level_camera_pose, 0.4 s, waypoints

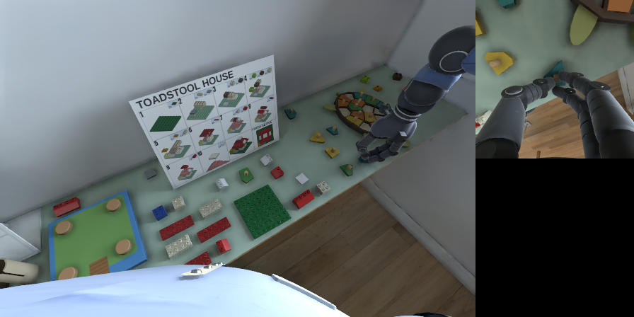R 448 578 420, 0 100 -1, 100 0 -5, 0, tips 0 -11 177, 15 15 179, -15 6 176. Base. Camera 613, 0 82 58, 100 1 0
R612644355500600499600500495000t500500500i500500500m500500500 B500500500

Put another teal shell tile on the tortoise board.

R612636355500600499599500485000t500508497i500489496
